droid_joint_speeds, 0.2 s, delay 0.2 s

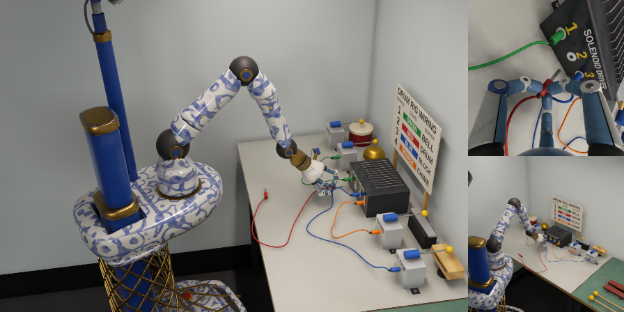R joints 14 44 -8 119 2 -24 68, 571 -214 50, 59 -30 -75, -6 -94 33, 11, tips 0 -14 133, 9 6 132, -12 9 133. Torso joints 536. Base. Camera -485 -1413 1188, 41 75 -53, 86 -51 -6

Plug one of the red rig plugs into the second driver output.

[-0.11, 0.05, -0.09, -0.20, 0.15, 0.15, -0.04, 0.95, 0.000, 0.000, 0.000, 0.000, 0.000, 0.000, 0.000, 0.000, 0.000, 0.000, 0.000, 0.000, 0.00]
